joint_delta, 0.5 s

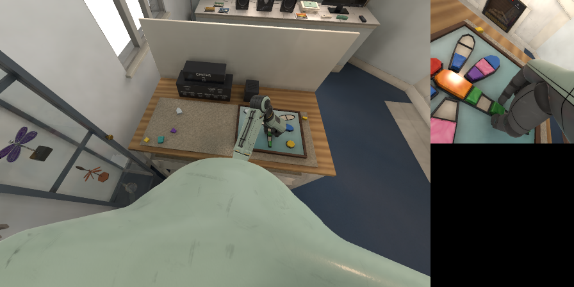R joints 16 22 98 -38 -107 62, 574 -258 44, 0 0 -100, -6 -100 0, 12, tips 19 35 148, 21 78 150, 8 54 76, -14 52 67. Torso joints 565. Camera 94 7 746, 47 5 -88, 12 -99 0

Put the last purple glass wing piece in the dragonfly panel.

R447468614507471398506t500495500i499505500m500496510r500497511
